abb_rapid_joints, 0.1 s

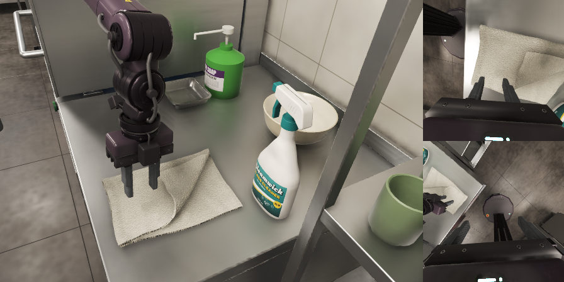R joints 152 8 -104 113 -55 54 -154, 303 55 360, 0 0 -100, 0 -100 0, 110. L joints 33 88 -50 125 -72 -4 87, 329 324 73, 1 -15 -99, 61 78 -11, 40. Torso joints 813. Camera 566 -62 547, -20 75 -63, 95 30 6
T_ROB_R: MoveAbsJ [152.0,7.5,-104.0,113.2,-54.6,53.5,-154.4], vmax, fine, tool0;
T_ROB_R: g_MoveTo 110.0;
T_ROB_L: MoveAbsJ [33.4,87.7,-50.0,125.2,-71.9,-4.5,87.0], vmax, fine, tool0;
T_ROB_L: g_MoveTo 40.1;
Set_torso [813.3];

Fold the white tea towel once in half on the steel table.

T_ROB_L: MoveAbsJ [33.1,89.6,-50.0,123.7,-72.2,-4.6,76.2], vmax, fine, tool0;
